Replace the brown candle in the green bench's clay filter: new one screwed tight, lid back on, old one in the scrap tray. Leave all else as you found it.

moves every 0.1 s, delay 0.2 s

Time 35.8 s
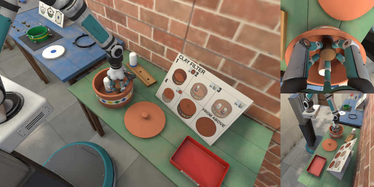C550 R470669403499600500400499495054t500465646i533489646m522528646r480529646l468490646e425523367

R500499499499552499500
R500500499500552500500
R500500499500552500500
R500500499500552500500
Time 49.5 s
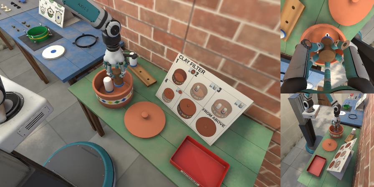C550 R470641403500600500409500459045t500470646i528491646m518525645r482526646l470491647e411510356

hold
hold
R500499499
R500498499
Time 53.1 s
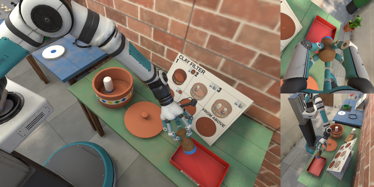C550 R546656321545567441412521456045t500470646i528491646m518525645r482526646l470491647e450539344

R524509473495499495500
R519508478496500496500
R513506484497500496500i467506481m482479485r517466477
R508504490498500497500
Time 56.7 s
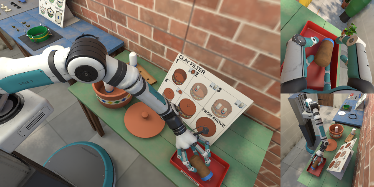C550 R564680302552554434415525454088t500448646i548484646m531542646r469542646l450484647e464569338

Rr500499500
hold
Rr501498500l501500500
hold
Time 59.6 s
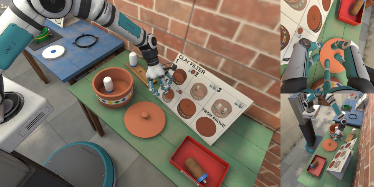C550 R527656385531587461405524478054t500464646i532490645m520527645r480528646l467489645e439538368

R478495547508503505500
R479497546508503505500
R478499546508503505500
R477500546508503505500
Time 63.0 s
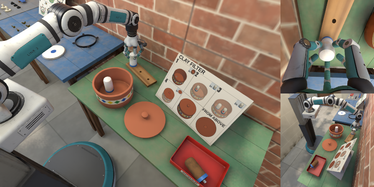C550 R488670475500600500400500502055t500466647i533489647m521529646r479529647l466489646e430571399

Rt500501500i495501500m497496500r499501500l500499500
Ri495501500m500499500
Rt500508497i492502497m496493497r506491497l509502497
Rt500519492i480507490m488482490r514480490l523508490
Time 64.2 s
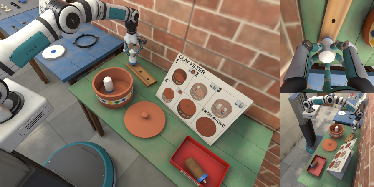C550 R488664475500600500400500502045t500472646i526492646m518524646r481528646l469490646e430568398

hold
hold
R499498499
hold
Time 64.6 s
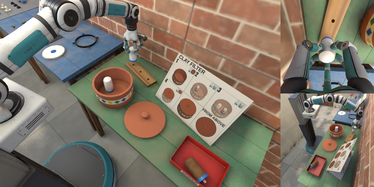C550 R488660475500600500400500502045t500472646i526492646m518524646r481528646l469490646e429565398

hold
Rt500526486r520468478
R499496494500499500500
R497491487500497500500
R495484477500495500500
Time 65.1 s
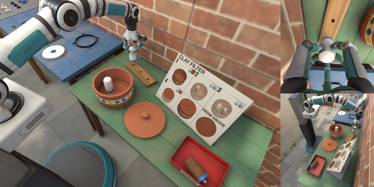C550 R488660475500600500400500502045t500472646i526492646m517524646r481527646l469490646e429565398

R493477468500493500500
R492472460500491500500
R492469456500491500500
R492469454500492500500i469510480r520467478l535512479
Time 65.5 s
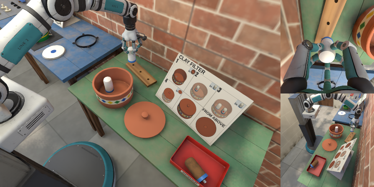C550 R486654466500600500400500494045t500472646i526492646m517524646r481527646l469490646e428551393

R492469455500492501500
R490473455499491501500
R488479453499492500500
R487486451499492500500
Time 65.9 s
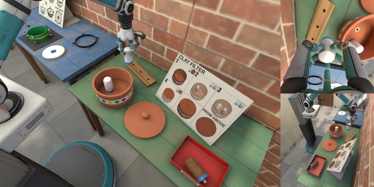C550 R482641447500600501402500481045t500472646i526492646m517524646r481527646l469490646e422530380

R488492449499492501500
R489498449500493501500
R490501450500494500500
R490501457499494500500
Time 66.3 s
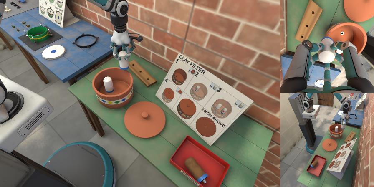C550 R477635426500600500405500469045t500472646i526492646m517524646r481527646l469490646e415517366

R491500466499495500500i469509480r519467477l535513478
R494500475499496500500
R496500482500497501500
R498499489
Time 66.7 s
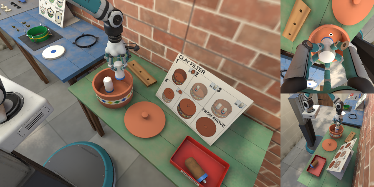C550 R472636408500600500408500461045t500472646i526492646m517524646r481527646l469490646e410510357

hold
R499499498499500500500
hold
hold
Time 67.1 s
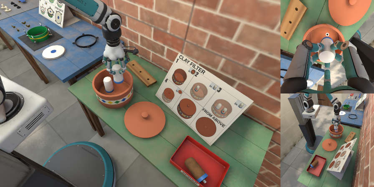C550 R471636403499600500409500459045t500471646i526492646m517524646r481527646l469490646e409509354

R499507499
R499517499
R499528500i469509481m479473480r519466477l535514477
R499534500
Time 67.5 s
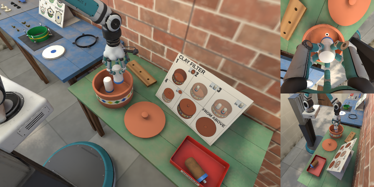C550 R471637403500600499409499459045t500471646i526492646m517524646r481527646l469490646e410509355

R498536498
R499534497
R499531497
R500527498
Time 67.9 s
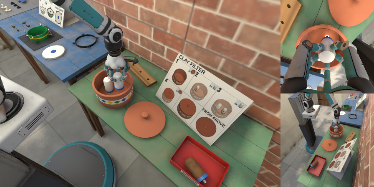C550 R471652403499600499409499459045t500472646i526492646m517524646r480527646l469490646e416515360

R499520499
R499514499
R500510499
R501508499
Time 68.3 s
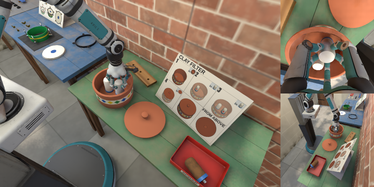C550 R471664402499600499409499459045t500472646i526492646m517524646r480527646l469490646e422520365

R501507499
R500505499i470508482l535514478
R500502499
R499502499
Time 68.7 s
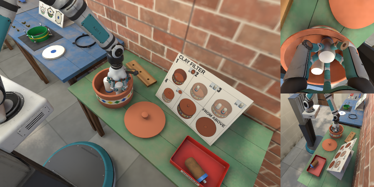C550 R471669402499600499409499459045t500472646i526492646m517524646r480527646l469490646e425523366

hold
hold
R500499499
R500497499
R499497499
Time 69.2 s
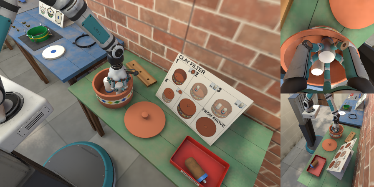C550 R471669402500600499409499459045t500472646i526492646m517524645r480527646l469490646e425523367

R498497500t499525486m480474481r518466477
R498500500
R499502499
R500503499
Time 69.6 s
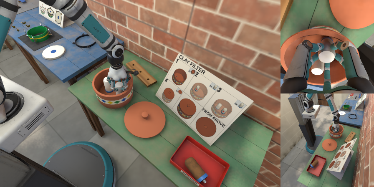C550 R471668403499600499409499459045t500471646i526492646m517524645r480527646l469490646e425523366

R500502500
hold
hold
R500500500500511499500t499521490i476506487m483478486r515470482l530513483
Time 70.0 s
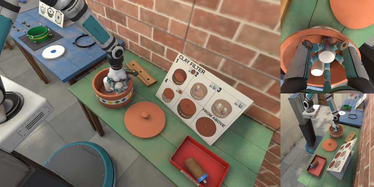C550 R471670403499600500409499459045t500472646i526492646m517525646r480527646l469490646e425523367

R499500499500525499500t499518492i480505490m486481489r513473485l526512486
R499500499500538500500t499516493i483504492m487484491r511475487l523511488
R499500499500547500500t499514494i486503494m489487493r509478489l520510490
R499500499500552500500t499513495i488503495m490488494r508479491l519510491
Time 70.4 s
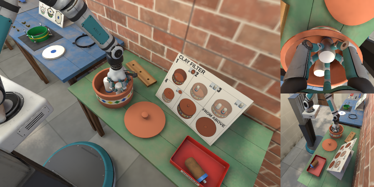C550 R470670402500600500403500475046t500471646i526492646m518524646r480527646l469490646e425523367

R499501499500553500500t499512495i489503495m490489494r507480491l517509491
R499501499499553500500t499512495i490502496m491490494l517509492
R498501499499552500500t499511495m491490495r506481492l516508492
R498501499500552500500t499511495
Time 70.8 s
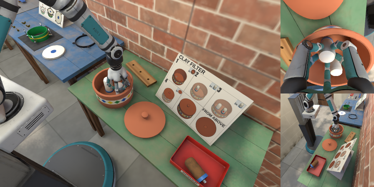C550 R470670402500600500412500547046t500471647i527491646m518525646r480527646l469491646e425523367

R498501499500553500500t499511495i491502496m491491495
R499501499500553500500
R499501500500553500500
R499501500500553500500
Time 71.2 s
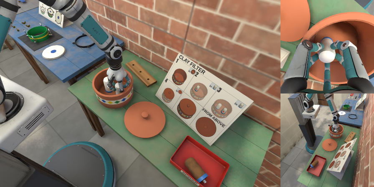C550 R469670402500600500471500596047t500471646i527491646m518525646r480527646l468490646e425523367

R499501500500552500500
R499501500500552500500
R499501500500553500500
R499500500500553500500
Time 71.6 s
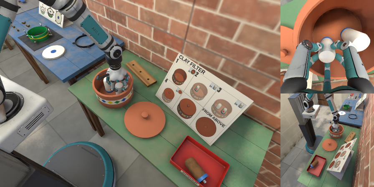C550 R469670403500600500547500588047t500470646i527491646m518525646r480527646l468490646e424523367

R499500500500553501500
R499500500500552501500
R499501499500552500500
R499501499500552500500
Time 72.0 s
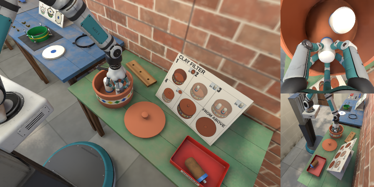C550 R469670404500600500596500528047t500471646i527491646m518525646r480527646l468490646e424523367

R500501499500552500500
R500501499500553500500t499511496i491502497r506482492l516507493
R500501499500553500500t499511496
R501501498500552501500t499511496
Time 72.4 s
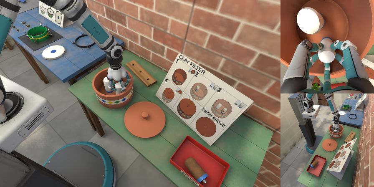C550 R470670404500600500588500452047t500471646i527491646m518525646r480527646l468490646e425523368

R500500498500552500500t499511496r506482493
R500501498500552500500t499509496i493502497m492493496r507486494l514506494
R500501498500552500500t500504499i497501499m497497499r502493498l506503498
R500500498500552500500t500499500i501500500m500500501r499500500l500500501
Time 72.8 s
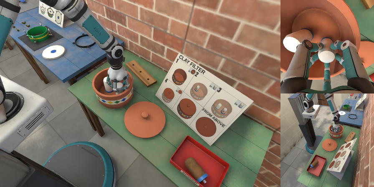C550 R470670404500600500528500404047t500471647i527491646m518525646r480527646l468490646e425524368

R500501498500545500500m500501500l499500500
R500501498500535500500t500499500m500501500r499500500
R500501499500513500500i501500500r499500500l500500499
R499501500500488500500t500498500i504500500m501502500r499501500l498499500
